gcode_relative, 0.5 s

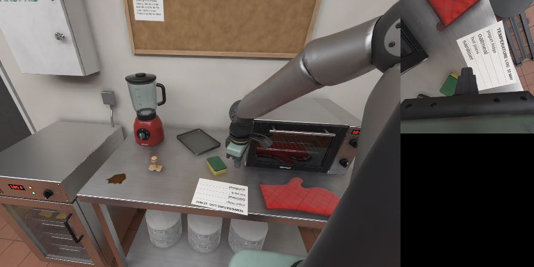R 375 192 142, 14 -6 -99, -90 40 -15, 0. Base. Camera -162 269 579, 86 10 -51, 12 -99 1

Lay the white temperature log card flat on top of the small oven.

G91 G1 X5.0 Y34.1 Z-99.5 A-0.7 B-0.7 C8.5 S0.0
